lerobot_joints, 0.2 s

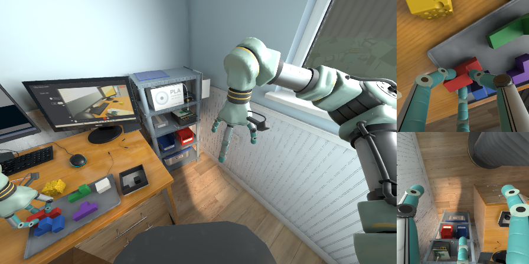R joints 105 33 -79 108 -119 131 122, 433 -130 315, 0 0 -100, 0 100 0, 142, tips 0 -82 147, 71 41 147, -71 41 147. L joints 83 87 -100 92 -116 86 -75, 356 587 55, 0 0 -100, 58 -82 0, 29, tips 0 21 147, 20 -11 147, -20 -12 146. Torso joints 315. Base. Camera 111 -4 612, 79 -5 -62, -7 -100 0
{"right_j1.pos": 104.9, "right_j2.pos": 32.8, "right_j3.pos": -78.8, "right_j4.pos": 108.5, "right_j5.pos": -118.9, "right_j6.pos": 130.6, "right_j7.pos": 121.9, "right_grip.pos": 100, "right_thumb_x.pos": 0.0, "right_thumb_y.pos": -81.8, "right_thumb_z.pos": 146.7, "right_index_x.pos": 70.7, "right_index_y.pos": 40.8, "right_index_z.pos": 146.7, "right_middle_x.pos": -70.7, "right_middle_y.pos": 40.8, "right_middle_z.pos": 146.7, "left_j1.pos": 83.0, "left_j2.pos": 87.3, "left_j3.pos": -100.4, "left_j4.pos": 92.4, "left_j5.pos": -116.1, "left_j6.pos": 86.2, "left_j7.pos": -74.6, "left_grip.pos": 20, "left_thumb_x.pos": 0.0, "left_thumb_y.pos": 21.3, "left_thumb_z.pos": 146.8, "left_index_x.pos": 19.6, "left_index_y.pos": -11.5, "left_index_z.pos": 146.5, "left_middle_x.pos": -19.6, "left_middle_y.pos": -11.6, "left_middle_z.pos": 146.5, "t1.pos": 314.6, "forward.pos": 0.0, "left.pos": 0.0, "turn_left.pos": 0.0}

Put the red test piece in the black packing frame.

{"right_j1.pos": 104.9, "right_j2.pos": 32.8, "right_j3.pos": -78.8, "right_j4.pos": 108.5, "right_j5.pos": -119.0, "right_j6.pos": 130.6, "right_j7.pos": 121.9, "right_grip.pos": 100, "right_thumb_x.pos": 0.0, "right_thumb_y.pos": -81.8, "right_thumb_z.pos": 146.7, "right_index_x.pos": 70.7, "right_index_y.pos": 40.8, "right_index_z.pos": 146.8, "right_middle_x.pos": -70.7, "right_middle_y.pos": 40.8, "right_middle_z.pos": 146.8, "left_j1.pos": 83.0, "left_j2.pos": 87.3, "left_j3.pos": -100.4, "left_j4.pos": 92.4, "left_j5.pos": -116.1, "left_j6.pos": 86.2, "left_j7.pos": -74.6, "left_grip.pos": 8, "left_thumb_x.pos": 0.0, "left_thumb_y.pos": 16.6, "left_thumb_z.pos": 145.1, "left_index_x.pos": 14.2, "left_index_y.pos": -7.8, "left_index_z.pos": 144.4, "left_middle_x.pos": -14.2, "left_middle_y.pos": -7.9, "left_middle_z.pos": 144.3, "t1.pos": 314.6, "forward.pos": 0.0, "left.pos": 0.0, "turn_left.pos": 0.0}
